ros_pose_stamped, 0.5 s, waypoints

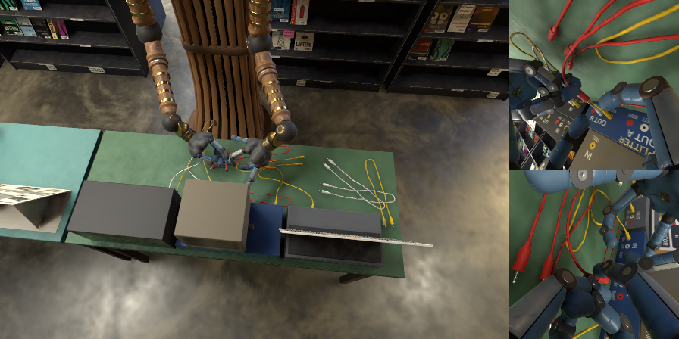R 546 121 859, 38 80 -46, 89 -19 41, 0, tips 0 17 152, 11 0 179, 0 -25 111, -10 0 178. L 565 177 876, 27 -69 -67, -16 66 -74, 26, tips 0 23 163, 144 0 159, 0 -23 163, -139 0 163. Base. Camera 1104 346 2061, -41 -7 -91, -11 99 -3
right_pose: {position: {x: 0.5459, y: 0.1205, z: 0.8590}, orientation: {x: -0.592, y: -0.616, z: -0.493, w: 0.166}}
right_gripper: {position: 0.0000}
right_thumb: {thumb_x: 0.0000, thumb_y: 0.0168, thumb_z: 0.1525}
right_index: {index_x: 0.0110, index_y: -0.0002, index_z: 0.1788}
right_middle: {middle_x: -0.0001, middle_y: -0.0246, middle_z: 0.1111}
right_ring: {ring_x: -0.0101, ring_y: -0.0004, ring_z: 0.1784}
left_pose: {position: {x: 0.5654, y: 0.1770, z: 0.8762}, orientation: {x: -0.129, y: 0.905, z: -0.395, w: 0.095}}
left_gripper: {position: 0.0260}
left_thumb: {thumb_x: 0.0000, thumb_y: 0.0228, thumb_z: 0.1634}
left_index: {index_x: 0.1442, index_y: -0.0003, index_z: 0.1592}
left_middle: {middle_x: 0.0003, middle_y: -0.0228, middle_z: 0.1632}
left_ring: {ring_x: -0.1392, ring_y: 0.0001, ring_z: 0.1635}
base: {forward: 0.0000, left: 0.0000, turn_left: 0.000}

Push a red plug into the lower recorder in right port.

right_pose: {position: {x: 0.5525, y: 0.0968, z: 0.8748}, orientation: {x: -0.616, y: -0.639, z: -0.450, w: 0.101}}
right_thumb: {thumb_x: 0.0000, thumb_y: 0.0194, thumb_z: 0.1499}
right_index: {index_x: -0.0050, index_y: -0.0009, index_z: 0.1690}
right_middle: {middle_x: -0.0001, middle_y: -0.0258, middle_z: 0.1141}
right_ring: {ring_x: 0.0056, ring_y: -0.0003, ring_z: 0.1687}
left_pose: {position: {x: 0.5605, y: 0.1702, z: 0.8820}, orientation: {x: -0.119, y: 0.909, z: -0.392, w: 0.080}}
left_gripper: {position: 0.0271}
left_thumb: {thumb_x: 0.0000, thumb_y: 0.0230, thumb_z: 0.1634}
left_index: {index_x: 0.1445, index_y: -0.0003, index_z: 0.1588}
left_middle: {middle_x: 0.0003, middle_y: -0.0228, middle_z: 0.1633}
left_ring: {ring_x: -0.1466, ring_y: 0.0001, ring_z: 0.1576}
base: {forward: 0.0002, left: -0.0003, turn_left: 0.001}
